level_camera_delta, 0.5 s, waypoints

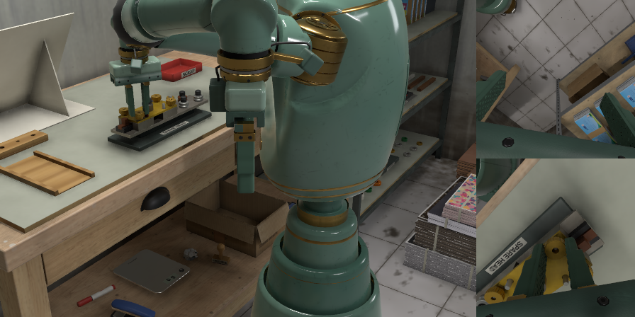R -241 534 1381, 0 100 0, -91 0 -42, 23. L 7 362 740, 0 100 0, -1 0 -100, 110. Base. Camera 638, 0 43 90, 100 1 0

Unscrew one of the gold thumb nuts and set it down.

R500500499500373500490 L500500500 B500500500
